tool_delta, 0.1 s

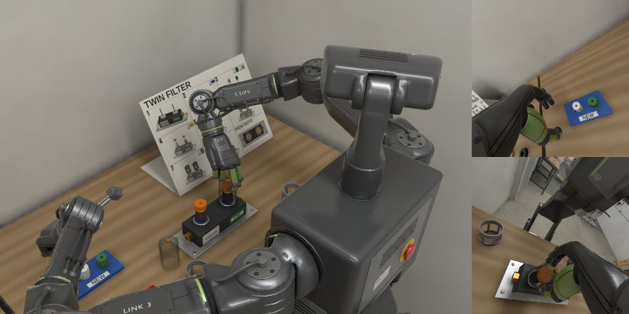R -16 905 1034, -1 100 0, 50 0 -86, 42, tips 15 17 124, 23 74 125, 6 74 125, -10 40 59, -21 40 53. L -366 892 762, 0 100 0, 84 0 -55, 47, tips 15 -16 124, 24 -78 125, 6 -77 125, -10 -40 66, -22 -39 60. Base. Camera 1862, 0 62 78, 100 -1 0

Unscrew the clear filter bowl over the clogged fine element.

R500500500499500444485t500518497i499492499m500491498r500501498l500501499 L500500500500500500501t500500500i500500500m500500500r500500501l501500500 B500500500
